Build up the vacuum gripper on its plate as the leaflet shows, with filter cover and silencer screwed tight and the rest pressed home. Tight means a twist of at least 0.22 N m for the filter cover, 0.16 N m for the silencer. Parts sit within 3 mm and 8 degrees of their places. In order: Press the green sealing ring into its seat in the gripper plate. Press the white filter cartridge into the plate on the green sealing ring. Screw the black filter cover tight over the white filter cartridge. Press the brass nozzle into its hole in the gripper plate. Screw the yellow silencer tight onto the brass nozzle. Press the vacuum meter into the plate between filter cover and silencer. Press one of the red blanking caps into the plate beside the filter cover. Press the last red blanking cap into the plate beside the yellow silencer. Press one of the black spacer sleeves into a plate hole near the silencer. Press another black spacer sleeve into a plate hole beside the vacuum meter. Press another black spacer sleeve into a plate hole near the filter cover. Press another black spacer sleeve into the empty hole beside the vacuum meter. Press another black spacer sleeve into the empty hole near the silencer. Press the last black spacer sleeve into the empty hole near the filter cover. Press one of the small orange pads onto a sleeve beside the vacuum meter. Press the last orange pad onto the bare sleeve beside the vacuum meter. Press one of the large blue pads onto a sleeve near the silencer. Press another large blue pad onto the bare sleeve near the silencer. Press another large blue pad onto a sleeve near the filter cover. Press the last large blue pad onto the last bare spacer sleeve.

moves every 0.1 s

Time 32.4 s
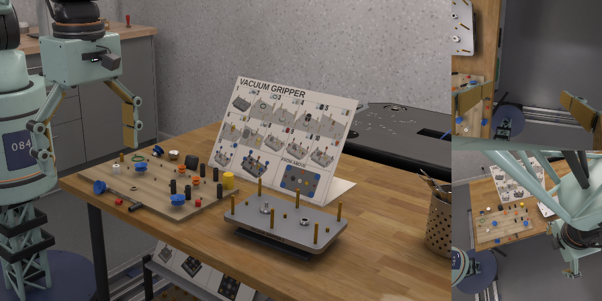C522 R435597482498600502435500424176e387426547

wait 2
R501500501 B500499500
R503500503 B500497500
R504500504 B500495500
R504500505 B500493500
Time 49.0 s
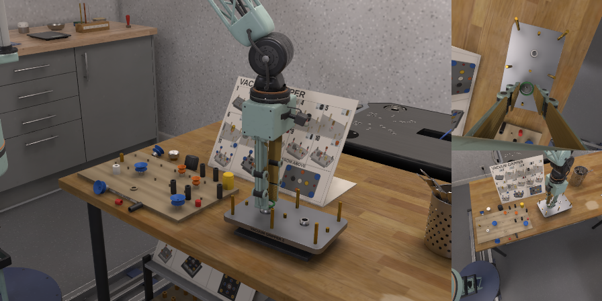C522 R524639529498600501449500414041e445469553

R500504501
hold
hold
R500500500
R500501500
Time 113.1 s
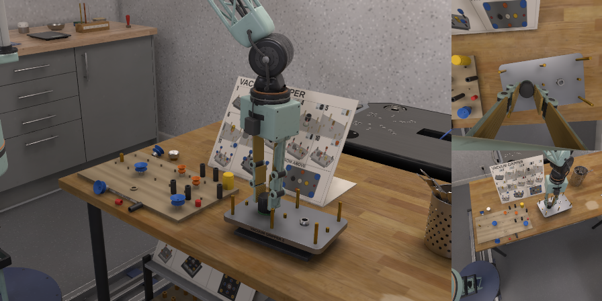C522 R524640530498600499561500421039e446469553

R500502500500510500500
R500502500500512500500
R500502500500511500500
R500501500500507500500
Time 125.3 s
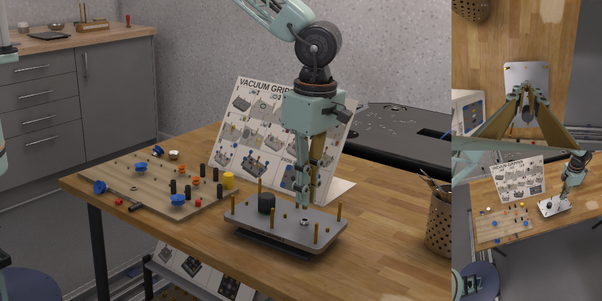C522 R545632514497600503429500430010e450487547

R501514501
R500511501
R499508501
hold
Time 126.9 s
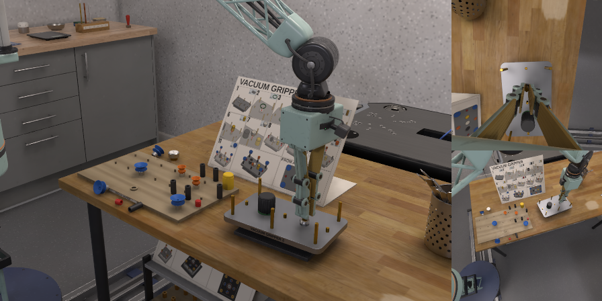C522 R545639514498600502429500430010e451491546

R500504500
R500503500
R500503500
R500503500
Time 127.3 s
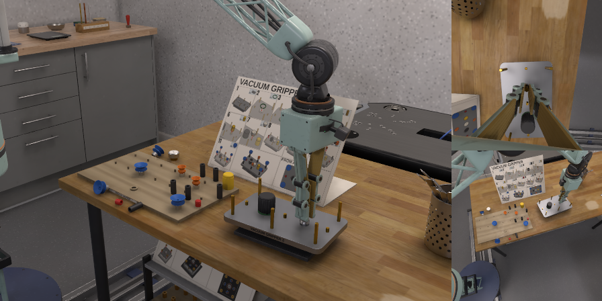C522 R545641514498600502429500430010e451492546

R500503500
R500503500
R500504500
R500505500
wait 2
R499503500
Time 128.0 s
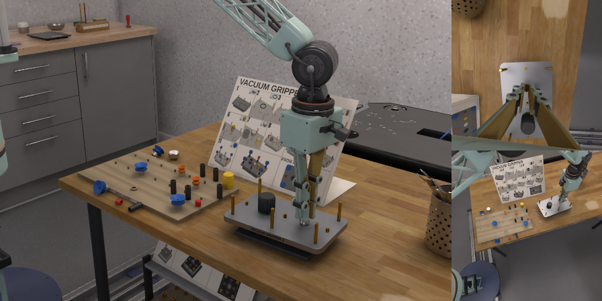C522 R545641514498600502429500430010e451492546

R499501500500501500514
R499501500500501500513
R500501500500500500500
hold
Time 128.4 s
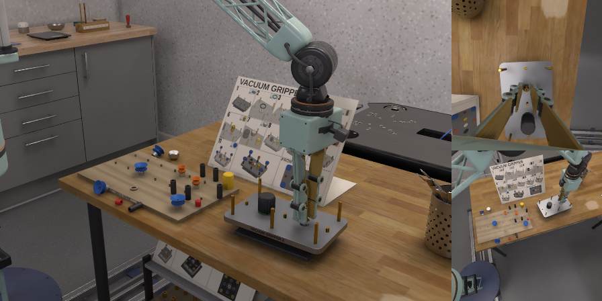C522 R545641514498600502428500430024e451492546

hold
R500498501
R500495501
R500489500
R500485500
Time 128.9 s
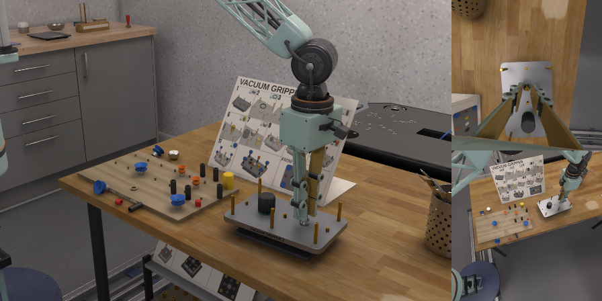C522 R545639514499600502429500430024e451490547

R500484500
R500486500
R500493499
hold
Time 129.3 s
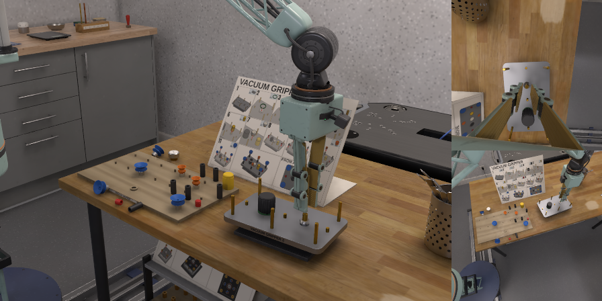C522 R545634514499600502429500430024e450486547

R500500500
hold
hold
R500496500
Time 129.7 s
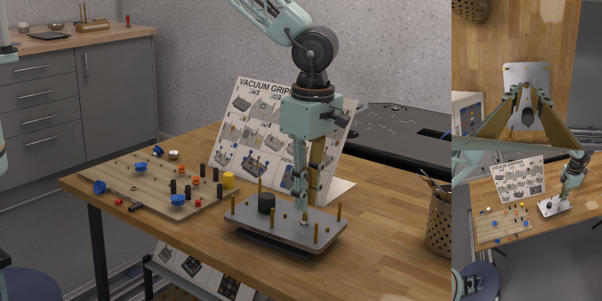C522 R545633514498600502429500430024e450486547

R500491501500499500500
R497484505500497500500
R494482510500493500500
R489483516500488500500
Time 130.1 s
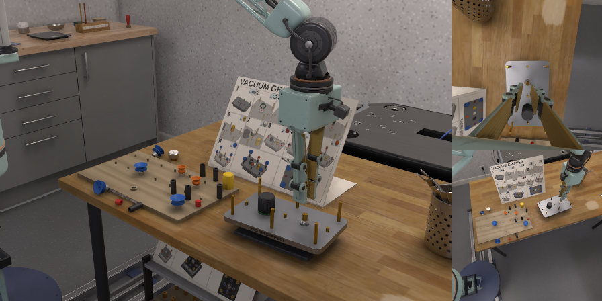C522 R544628516499600502432501427024e448481548

R486487521500484500500
R484491524500482501500
R484494524500482501503
R485498523500481502500
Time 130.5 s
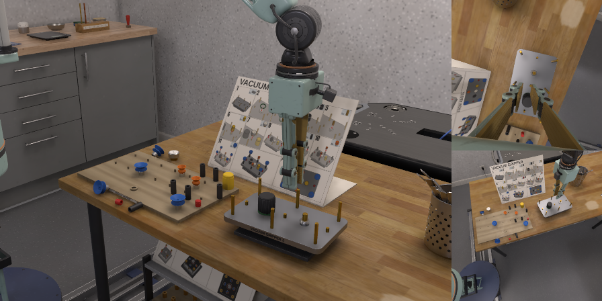C522 R538624524499600501449500414024e445469554

R485500523500481501505
R486501522501481501500
R485500521501482501500
R486501522501482501500
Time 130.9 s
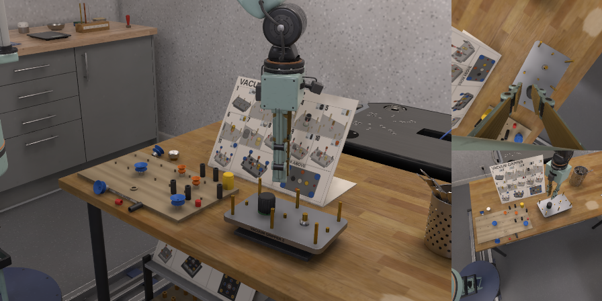C522 R531624534499600500478500403029e444462558

R485502523500481501503
R486500522500481501500
R485500522500481502500
R486501522501481501500
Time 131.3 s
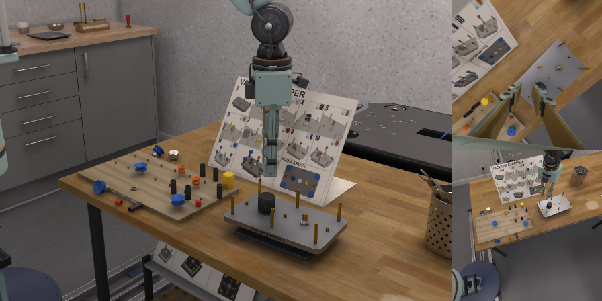C522 R525625544499600499505499400032e443457564

R486500523501481501503
R486500522501482501500
R486501522500482501500
R486501522500481501500
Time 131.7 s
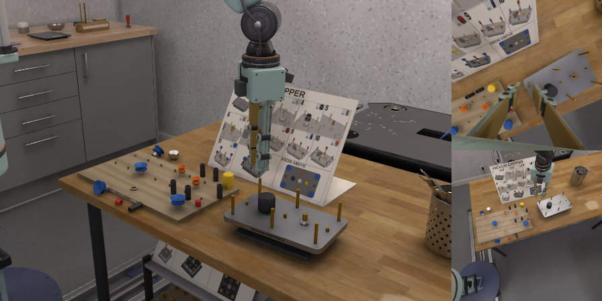C522 R520625552498600499529500404035e441452569

R485500522500481501504
R485501521501482501500
R485502522501482501500
R486501522501481501500
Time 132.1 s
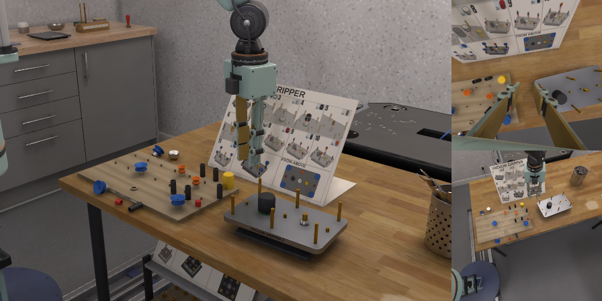C522 R513626562499600498556499417039e440448574

R486501522500481501503
R485503523500483501500
R484506525501486501500
R482512527501491501500
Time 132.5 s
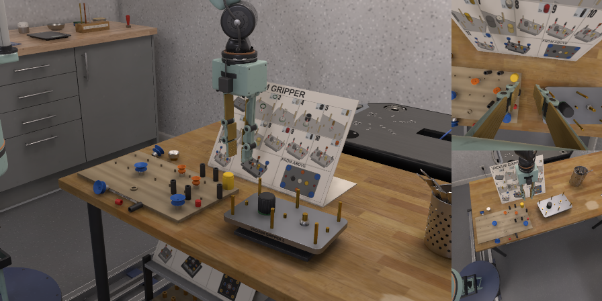C522 R507627572499600498575499434042e439445580

R482517526501495500500
R486522522
R491525515500499501500
R495527507
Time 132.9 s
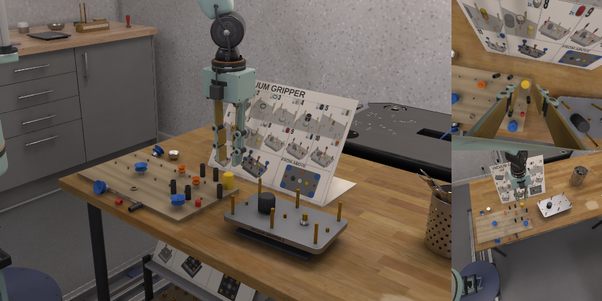C522 R501635581499600498578499438042e441448586

R498527503
R499524500
R500520500
R500515500
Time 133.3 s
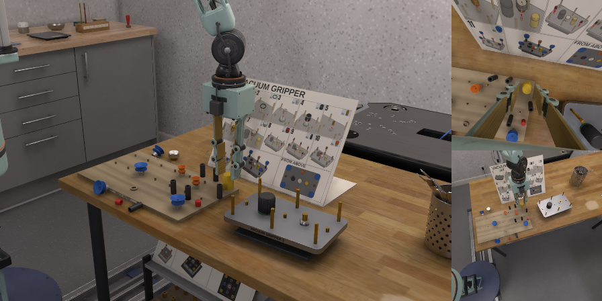C522 R500645581498600498578500438042e446456586

R500512500
R501508500
R501505500
R500502500
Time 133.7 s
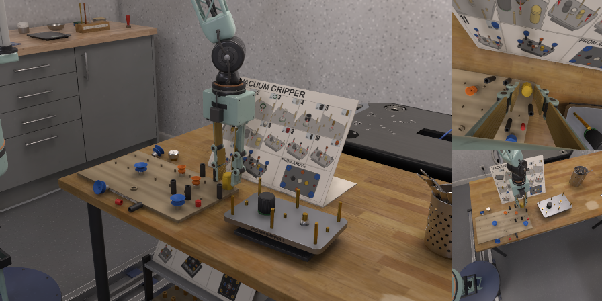C522 R500649581498600498578500438042e447459586

hold
hold
hold
R500501500500500500476
hold
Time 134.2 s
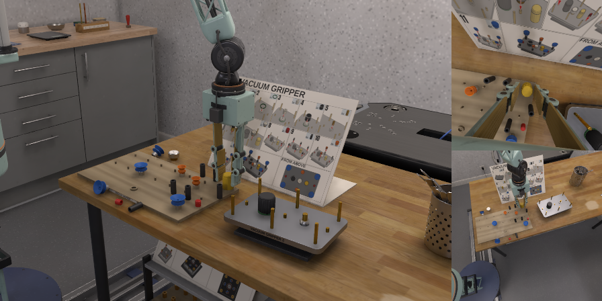C522 R500649581498600498578500438042e447459586

hold
hold
hold
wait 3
R500498500
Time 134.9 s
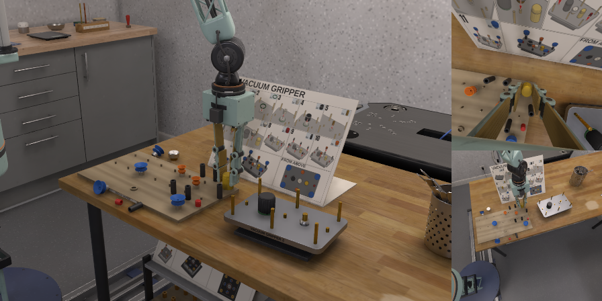C522 R500650581498600498578500438030e447459586

R500496500
R500491500
R500487500
R500480500
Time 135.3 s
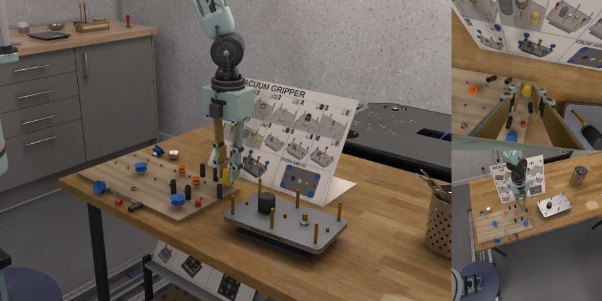C522 R500645581499600498578500438030e446456586

R501475500
R502470497500498501500
R505468493500496501500
R508468486501491501500
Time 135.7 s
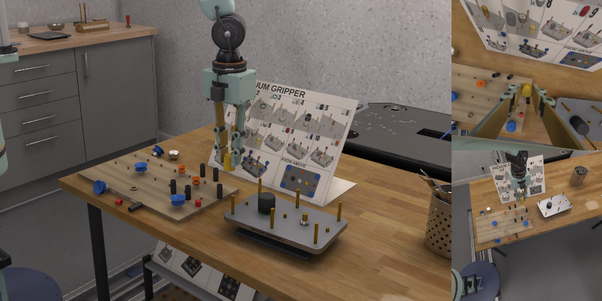C522 R502633579499600498581500441030e441448585

R512469481501487500500
R515470476500484500500
R516472474500482500500
R516479475499481501500
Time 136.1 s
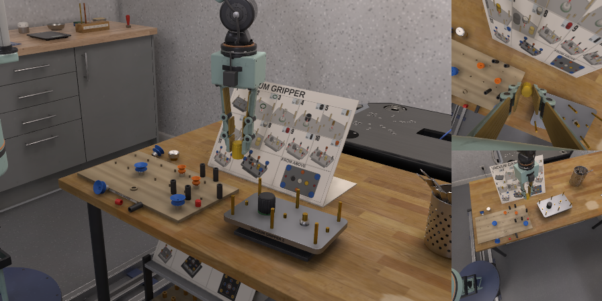C522 R508621570499600498593500462030e437442580

R516487475499482500500
R516495477499482500500
R515499478500482499500
R515501478500482499500
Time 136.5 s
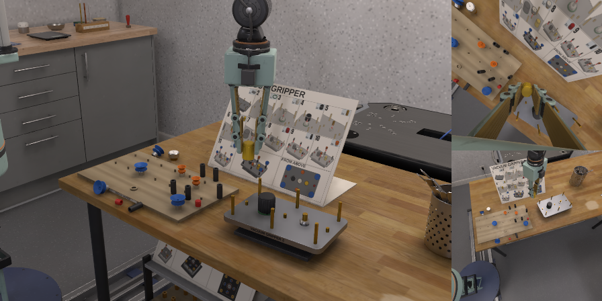C522 R514619560499600498599501488030e438444574

R515500477500482499500
R515500477499481499500
R515500477499482499500
R515500477499482499500
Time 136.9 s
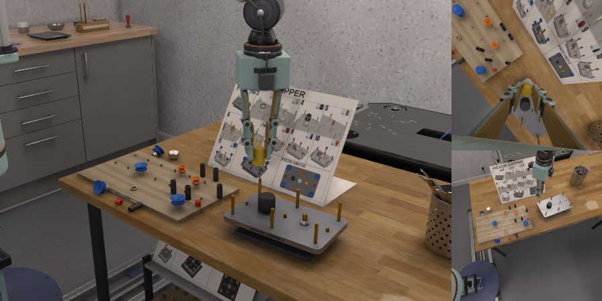C522 R520618551499600498599501515030e439449568

R515499478499482499500
R515500478500482499500
R514500477500482499500
R515500477500482499500
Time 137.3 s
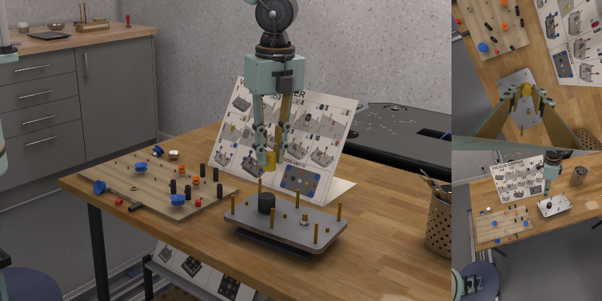C522 R526618542500600499591501541030e441454563

R514501478499482499500
R514500478499482499500
R514499478499482498500
R515499478500482499500
